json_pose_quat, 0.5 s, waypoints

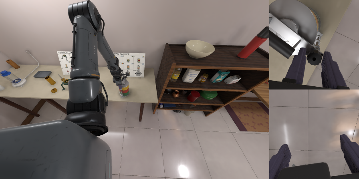R 573 -254 887, 0 0 -100, 0 -100 0, 94. L 134 647 978, 5 11 -99, 2 -99 -11, 31. Base. Head 80 52. Camera 173 74 1639, 11 61 -79, 98 -17 0
{"right": {"position": [0.573, -0.254, 0.887], "rotation": [0.000, -1.000, 0.000, 0.000], "gripper": 0.094}, "left": {"position": [0.134, 0.647, 0.978], "rotation": [0.054, -0.998, -0.006, -0.027], "gripper": 0.031}, "base": [0.000, 0.000, 0.000], "head": [1.397, 0.909]}

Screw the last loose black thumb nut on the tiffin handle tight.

{"left": {"position": [0.134, 0.647, 0.979], "rotation": [0.031, -0.845, -0.531, -0.052]}, "head": [1.395, 0.909]}
